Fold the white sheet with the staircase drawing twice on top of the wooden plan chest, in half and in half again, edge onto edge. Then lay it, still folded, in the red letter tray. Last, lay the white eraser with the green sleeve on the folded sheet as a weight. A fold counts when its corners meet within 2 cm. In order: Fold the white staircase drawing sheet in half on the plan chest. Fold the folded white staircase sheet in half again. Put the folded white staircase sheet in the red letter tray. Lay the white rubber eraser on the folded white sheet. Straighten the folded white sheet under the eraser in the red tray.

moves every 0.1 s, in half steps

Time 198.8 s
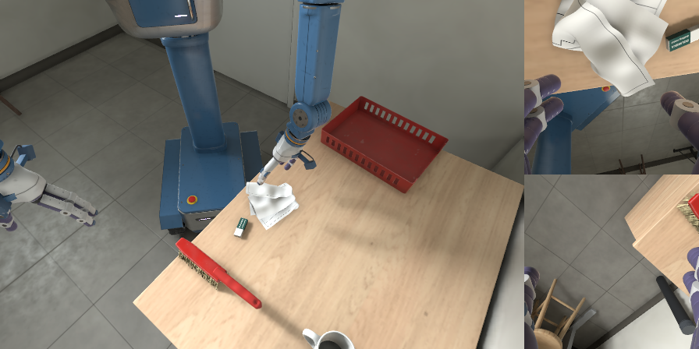C552 R398623320500600498599500513126t500425646i512574647m488574647e387526398 L507665381466594504434480427088t500553645i512448646m488448647e524534416

hold
hold
R516508520508510494500t500509500i500491500m500491500 L508498504494514500500t500491500i500510500m500509499
R533522531516520486500t500512500i500488500m500488500 L514498506488528500500t500488500i500513500m500511499
R541528537518524482500t500511500i500489500m500489500 L518500506484534502500i500513500m500512500
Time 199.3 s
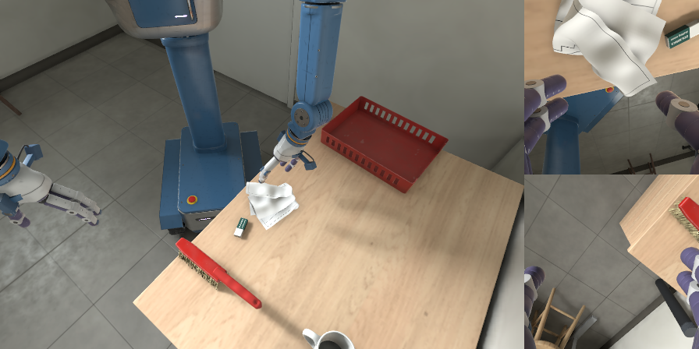C552 R401625323505600503600495506115t500433646i512565647m488565647e388528397 L508665381467594503428477435074t500546645i512455646m488455646e525534417

R541526539518526482500t500508499i500490499m500490499 L518500506484536502500t500494500i500512500m500512500
R541524539520526482500t500507500i500489500m500489500 L518498506486536502500t500496500i500511500m500512500
R541526539520524482500t500506500i500489500m500489500 L516498506486534502500t500495500i500505500m500505500
R539528539518524482500t500506500i500488500m500488500 L516500506486534502500t500490500i500504500m500505500
R539526539518524482500t500507500i500489500m500489500 L518500508486534500500t500495500
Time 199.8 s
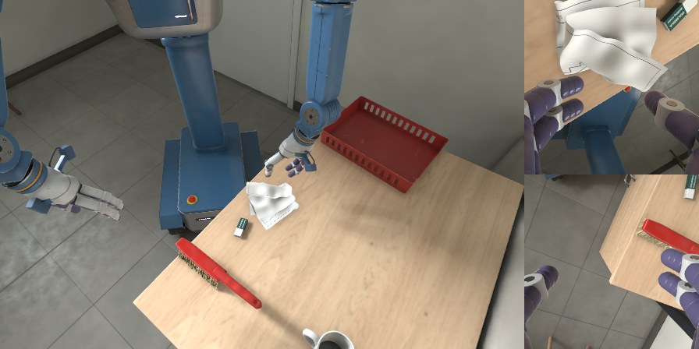C552 R412632332521596516597482483090t500443646i512551647m488551647e389532396 L512665382465594502413468463053t500538645i512468646m488467646e530536419

R541526539520524482500t500508500i500489500m500489500 L518498508486534500500t500495500
R541526539520524482500t500508500i500495500m500495500 L518498508484534502500i500503500m500503500
R541528539520526482500t500509500i500496500m500496500 L516498508484536502500t500491498i500508499m500507499
R539526537518526482500t500509500 L516500508486534502500t500496500i500503500m500503500
R541528539518526482500t500500499i500497500m500497500 L516500510486534502500t500501500i500498500m500499500
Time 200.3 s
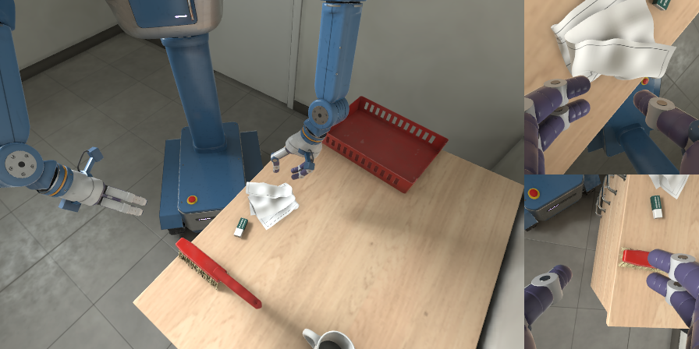C552 R424640342542587526585472455065t500457646i512539647m488539647e390537394 L516665383463593500407463501036t500527645i512474646m488474646e535537422

R539528539518524482500t500510499i500489499m500489499 L514500512486534500500
R539528537518524482500t500504499i500497499m500497499 L512500514486536500500
R539530537520524482500t500515498i500491498m500491498 L510500514486534502500
R541532537520524482500t500499500i500505500m500505500 L510500514486534502500
R543534539518526482500 L510500516486534500500
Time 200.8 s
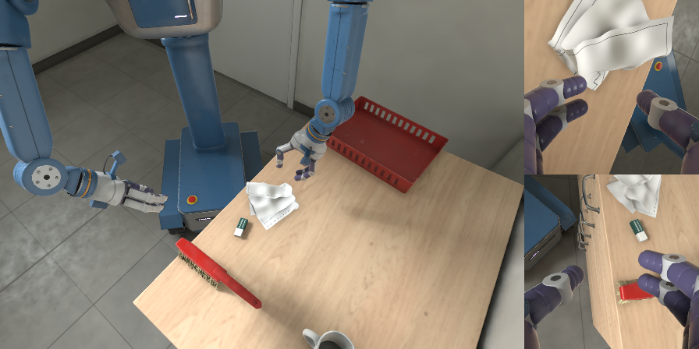C552 R434648350559575528569470434047t500467644i512531645m488531645e391543392 L519666384461592500413463532043t500531645i512470646m488471646e539538424

R547538539518526482500 L510502518486534500500
R549542541518524482500 L508502518486534500500
R549546541518524482500 L508502518486534502500
R549548541518526482500 L508502518486536502500
R549546541520526482500 L506502520486536500500
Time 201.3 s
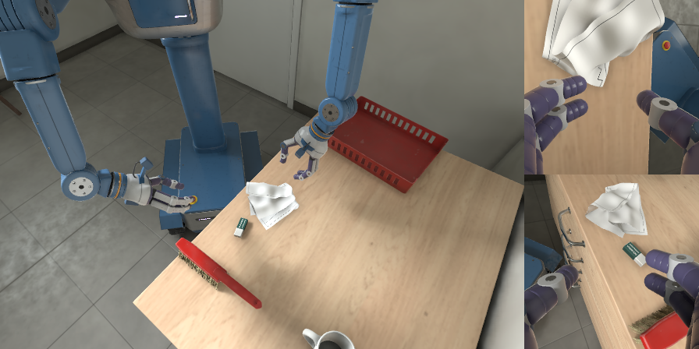C552 R448661360578558523545475414059t500462645i512538646m488538646e395555390 L521667388459591500431469566043t500531645i512470646m488471646e542539427

R549546541518524482500 L506500520486534500500
R551548541518524484500 L506500520486534500500
R551548539516524484500 L506502522486534502500
R555548535514520486500 L506502522488534502500
R561548533512516488500 L506502522486534500500
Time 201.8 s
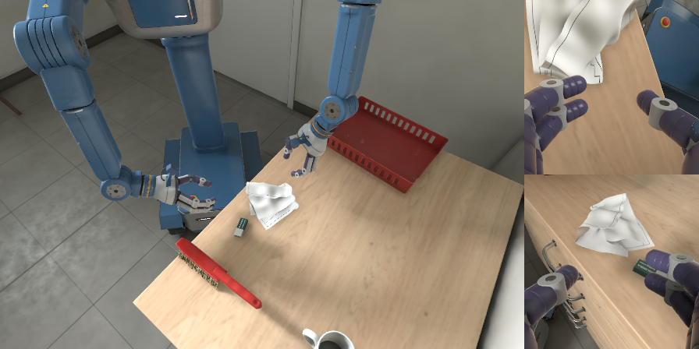C552 R462674369589543514523485404059t500461645i512538646m488538646e402571392 L521668392458591501457479588043t500531645i512470646m488471646e545540429

R564544525 L506502520486536500500
R560540519 L506502520486536500500
R552530515 L506500522486534502500
R540520513 L506500522488532502500
R522510510 L504498516494520500500
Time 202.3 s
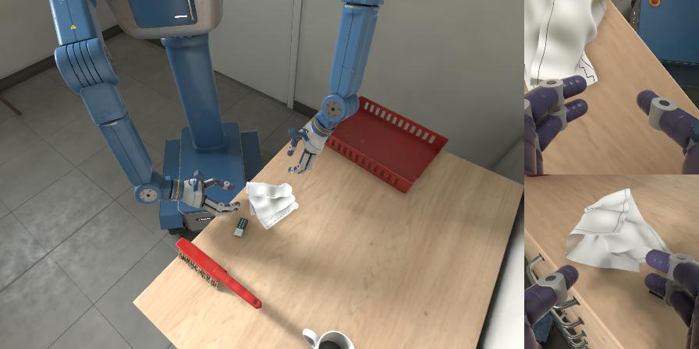C552 R476684373591540512519487403059t500461645i512538646m488538646e409585397 L522670396457590502484490598043t500531645i512470646m488471646e547542431

hold
hold
R498494504
R502496506 L502498506
R516502508 L496508504500494500500
